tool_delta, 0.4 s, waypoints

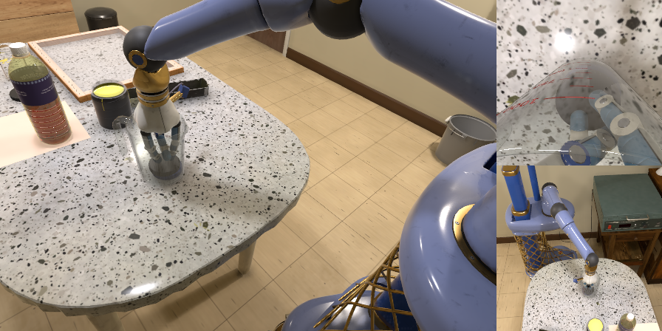R -159 472 539, -2 99 11, 52 10 -85, 29, tips 0 33 130, 13 12 155, -14 8 155. Camera 530, 6 68 73, 100 -9 0

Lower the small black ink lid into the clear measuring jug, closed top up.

R494497461499497499497i500500500m498501501
